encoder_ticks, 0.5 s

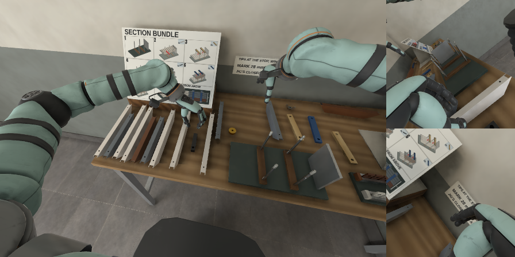R joints 91 57 -73 101 85 -79 84, 578 -124 226, 5 1 -100, 99 16 5, 81, tips 13 -9 103, 18 88 104, 3 89 106. L joints 69 53 -61 93 135 -74 -21, 466 92 129, -17 -8 -98, -4 100 -7, 22, tips 13 -22 105, 18 -57 106, 3 -57 105. Torso joints 269. Base. Head 12 46. Camera 124 16 550, 61 14 -78, 20 -98 -2
3084,2695,1212,3192,3014,1149,3003,81,13,-9,103,18,88,104,3,89,106,2836,2653,1352,3102,3580,1204,1812,22,13,-22,105,18,-57,106,3,-57,105,269,0,0,2048,2179,2570

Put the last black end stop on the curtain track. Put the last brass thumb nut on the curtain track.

3029,2585,1171,3165,2928,1162,3069,81,13,-10,103,18,89,105,3,90,105,2789,2626,1347,3079,3536,1232,1770,22,13,-22,105,18,-57,106,4,-57,105,269,0,0,2048,2181,2569
